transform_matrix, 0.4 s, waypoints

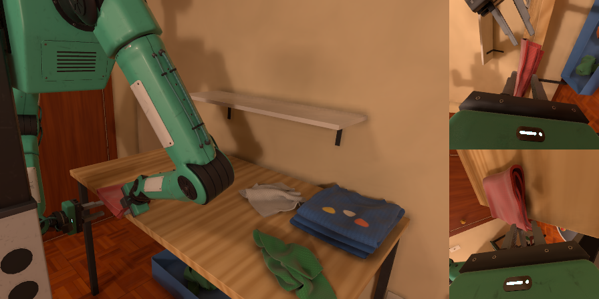R 239 64 29, 0 76 -65, 1 -65 -76, 32. L 178 143 12, 100 0 -4, -4 0 -100, 32. Base. Camera -223 -848 584, 69 65 -32, 69 -72 4
right matrix: 1.000 0.013 0.004 0.239 0.005 -0.650 0.760 0.064 0.012 -0.760 -0.650 0.029; gripper: 0.032
left matrix: -0.003 -0.040 0.999 0.178 -1.000 -0.001 -0.003 0.143 0.001 -0.999 -0.040 0.012; gripper: 0.032
base: 0.000 0.000 0.000

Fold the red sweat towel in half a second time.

right matrix: 1.000 0.013 0.004 0.237 0.005 -0.650 0.760 0.081 0.012 -0.760 -0.650 0.031
